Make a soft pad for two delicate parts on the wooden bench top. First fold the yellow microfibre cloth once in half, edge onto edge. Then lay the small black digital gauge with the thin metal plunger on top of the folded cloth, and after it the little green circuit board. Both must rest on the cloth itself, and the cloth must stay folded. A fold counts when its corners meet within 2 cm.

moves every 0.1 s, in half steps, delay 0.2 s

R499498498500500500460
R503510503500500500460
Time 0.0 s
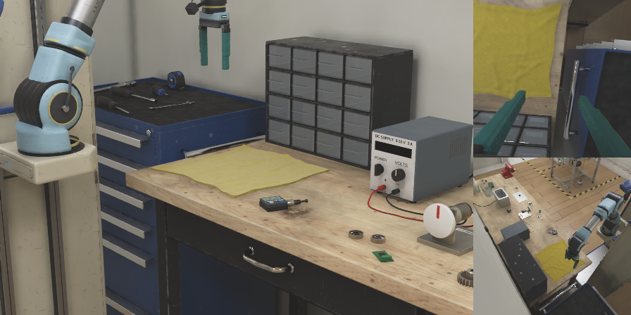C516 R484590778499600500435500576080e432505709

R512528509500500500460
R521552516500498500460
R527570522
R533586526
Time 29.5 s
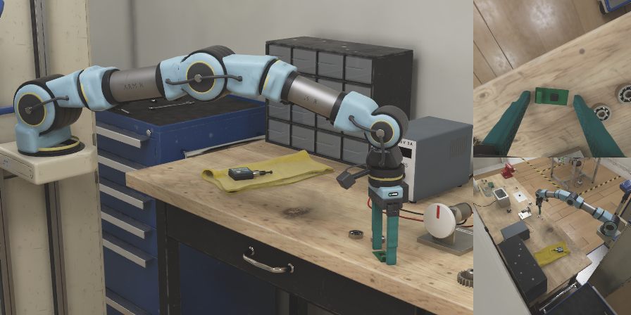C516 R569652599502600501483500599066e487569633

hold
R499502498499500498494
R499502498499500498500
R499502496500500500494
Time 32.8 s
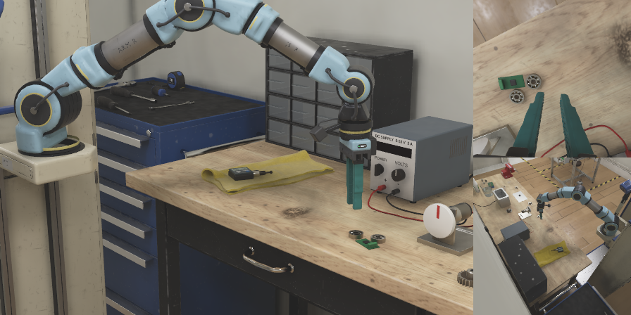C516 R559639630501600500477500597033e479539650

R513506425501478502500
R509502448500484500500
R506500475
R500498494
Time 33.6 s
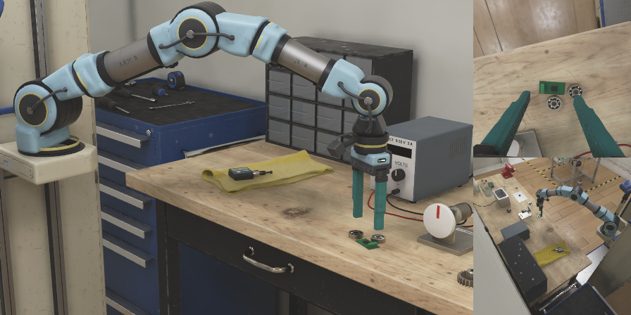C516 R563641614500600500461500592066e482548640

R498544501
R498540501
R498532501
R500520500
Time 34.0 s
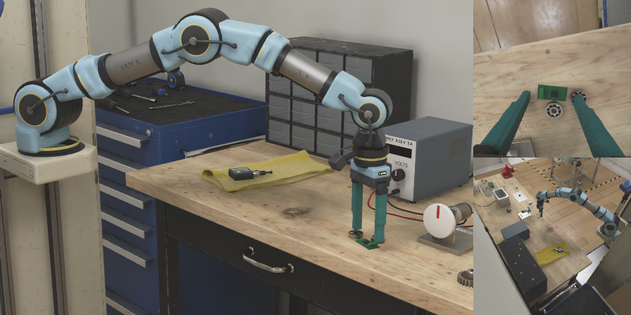C516 R563648614500600500458500591066e483551640

R500520500
hold
hold
R500494500
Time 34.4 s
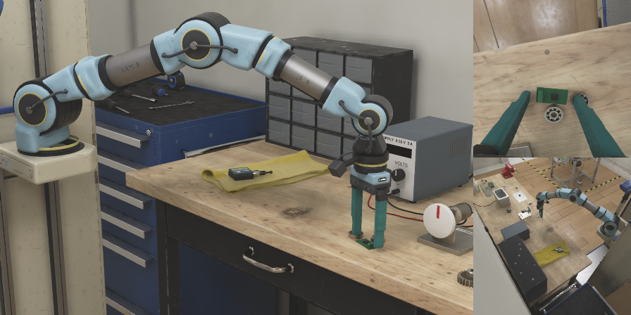C516 R563650614499600501458498591066e484554639

R499472498495504498500
R502464495497526497500
R502476495497552499500
R502488495500568500500
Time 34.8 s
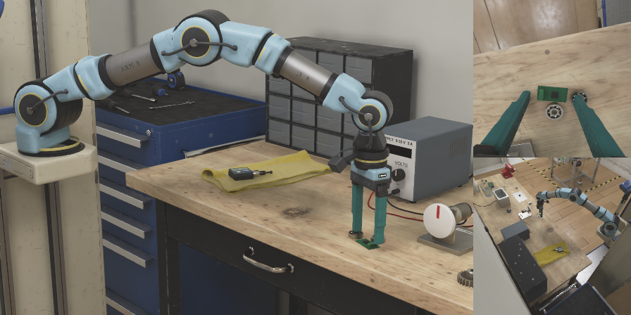C516 R563647614500600500461500592066e483552639

R502490495500576500500
R502492493500580500500
R502494493500580500500
R503492490499578498500
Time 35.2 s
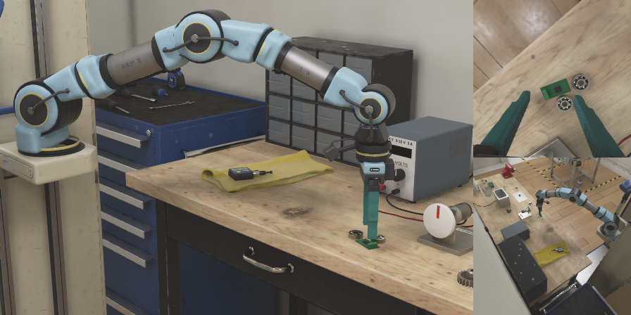C516 R564644613500600500512500599066e484552642

R504492492499578498500
R502494493500578500500
R502494493502574499500
R501494496502562499500
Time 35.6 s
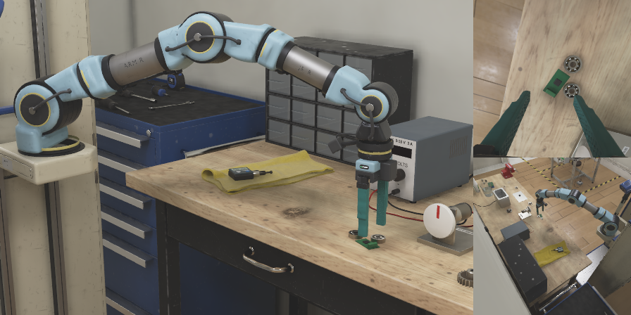C516 R565643610500600500571500571066e486554645

R500494494500544500500
R499496498500524500500
hold
hold
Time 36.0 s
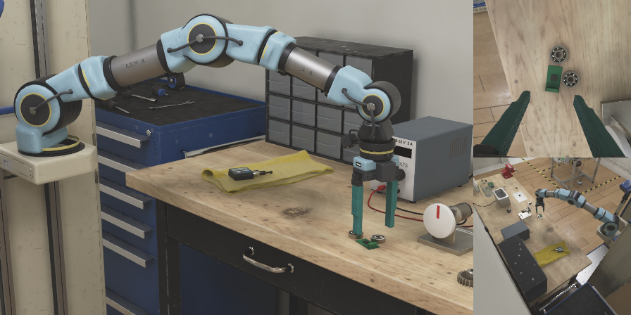C516 R565642610500600500590500543066e486555646

R499498498
hold
hold
R499516503500500500494
R499534503
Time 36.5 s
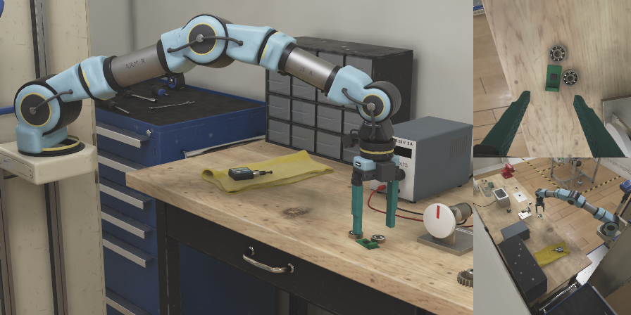C516 R565642609500600500591500542066e486555646

R499538503500502500494
R500530500499500498494
R500524500499500498494
R498518501500500500494
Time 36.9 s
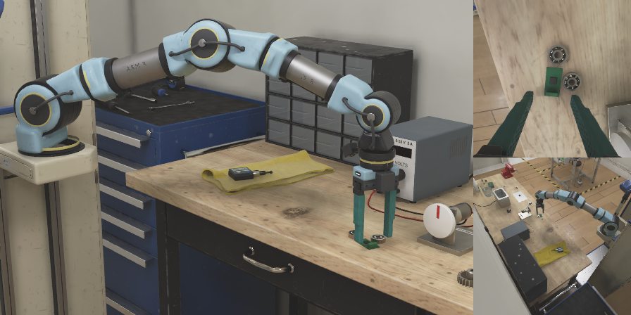C516 R565648610500600500591500542057e487558645

R498510501500500500494
R498502501500500500494
R498502501500500500494
R500502500500500500494
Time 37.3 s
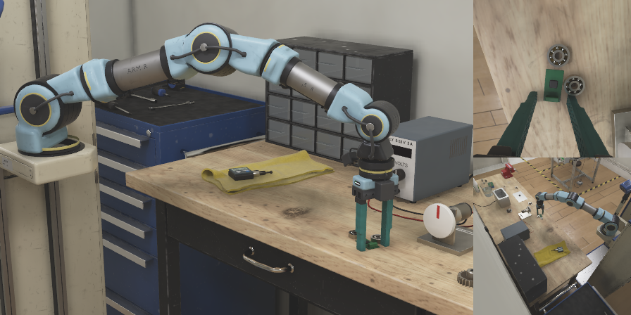C516 R565652610500600500591500542042e488559645

hold
R498502501
hold
hold
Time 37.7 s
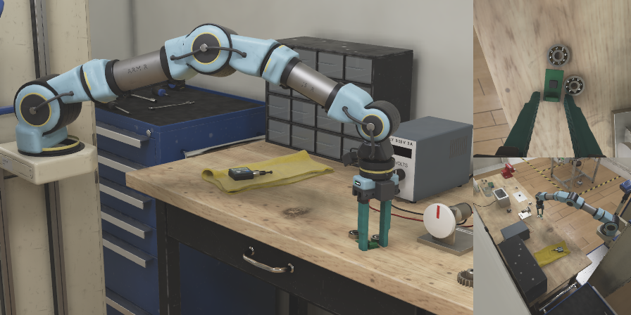C516 R565652610500600500591500542036e488560645

R498502501500500500494
hold
R498502501500500500494
hold
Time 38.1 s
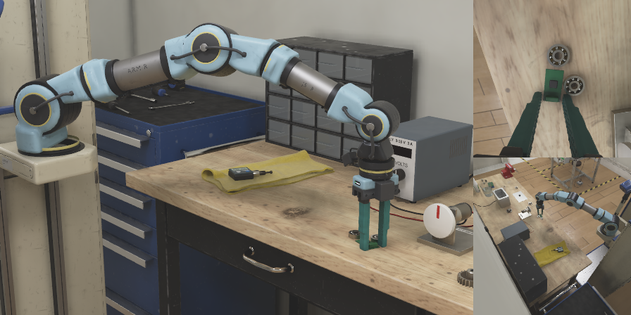C516 R565652610500600500591500542031e488559645

R498502501500500500494
hold
R498502501500500500494
hold
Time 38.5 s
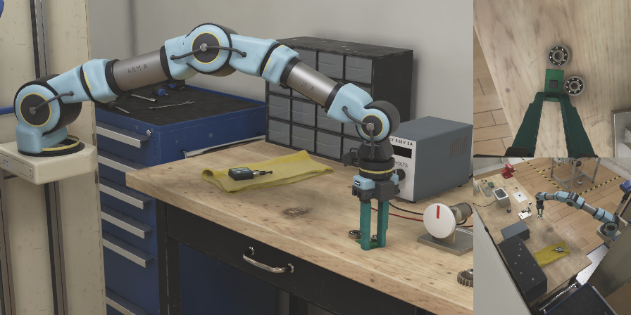C516 R565652610500600500591500542025e488559645

hold
R498482501
R498460505
R492444526
R487446552
R481456577
R476470592
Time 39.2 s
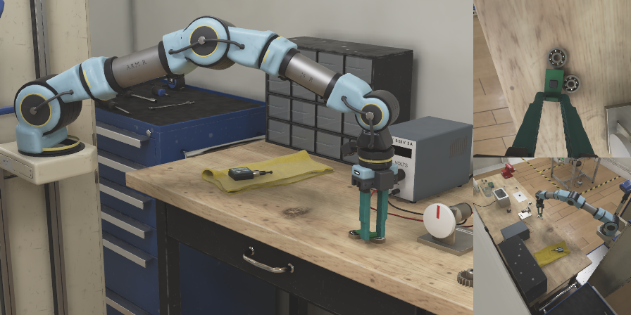C516 R564644614500600500591500542025e486551650

R473484601
R473494601
R474498603
R472498604
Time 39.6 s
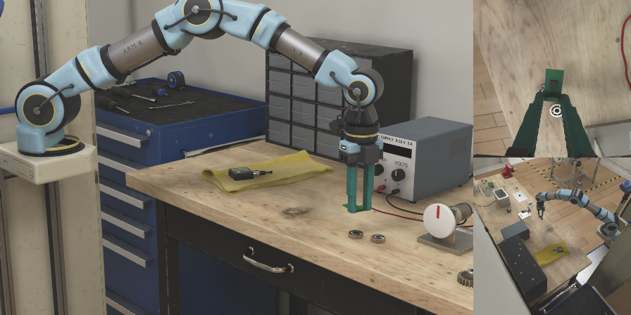C516 R560639631500600500591500542025e482541660

R472498604
R474498603
R474498603
R474496603
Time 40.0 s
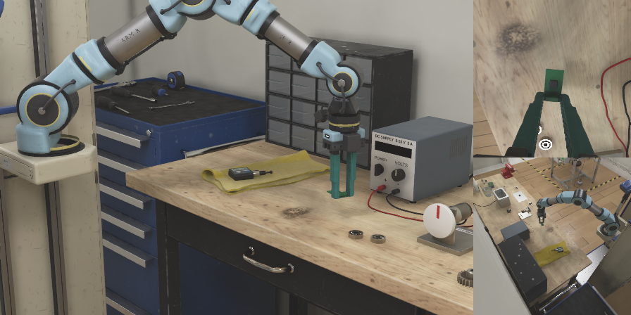C516 R553639656500600500591500542025e477531675

R474498603
R472498604
R473498601502500499500
R474498603
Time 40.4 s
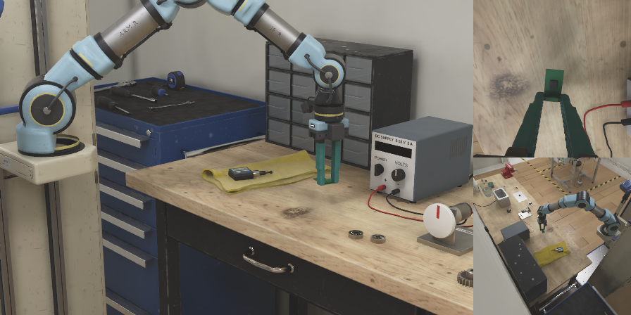C516 R549639675500600500591500542025e473528684

R472498604
R474498603
R473498601
R473500601
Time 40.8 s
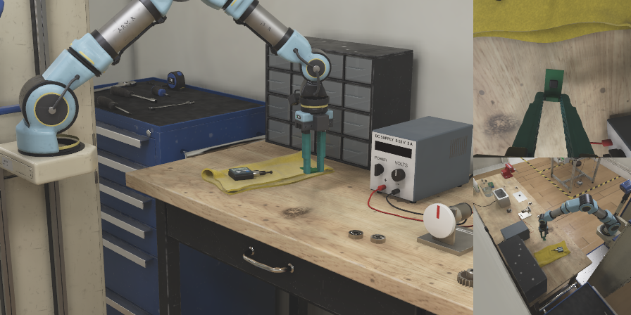C516 R543639698500600500591500542025e468525695

R473504601
R475512596
R478520580
R484526561
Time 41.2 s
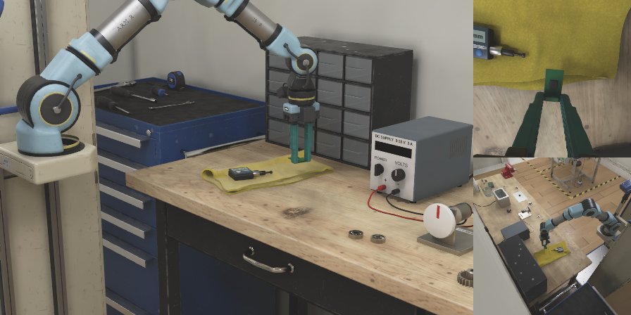C516 R536640722500600500591500542025e463527709

R491530533
R496534512
R498528501
R499520498
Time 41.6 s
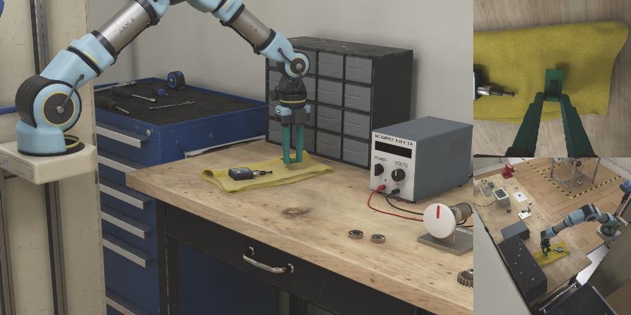C516 R534645733500600500591500542025e463530714

R499510498
hold
hold
R499500498500500500512
